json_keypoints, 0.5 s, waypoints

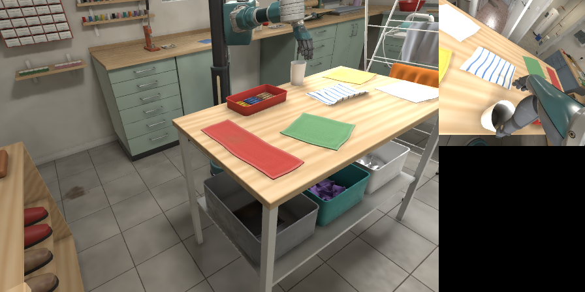R 395 -161 1014, 1 1 -100, 45 -89 -1, 96, tips 15 -13 123, 21 105 124, 4 106 125, -12 107 122, -28 104 102. Camera 283 -1646 1379, -21 82 -54, 98 21 -6
{"arm": {"points": [393.6, -162.0, 1134.1, 368.6, -108.9, 1014.5, 421.0, -212.4, 1013.8], "thumb": [15.2, -12.6, 122.8], "index": [20.7, 105.5, 124.1], "middle": [4.1, 106.0, 125.3], "ring": [-12.2, 106.9, 121.7], "little": [-28.5, 104.3, 102.3]}}

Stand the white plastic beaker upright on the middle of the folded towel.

{"arm": {"points": [381.9, -139.1, 1119.1, 356.4, -86.4, 999.4, 408.1, -190.2, 998.8], "thumb": [15.1, -12.7, 123.3], "middle": [4.2, 105.6, 125.0], "ring": [-12.2, 107.1, 121.7], "little": [-28.4, 104.5, 102.4]}}
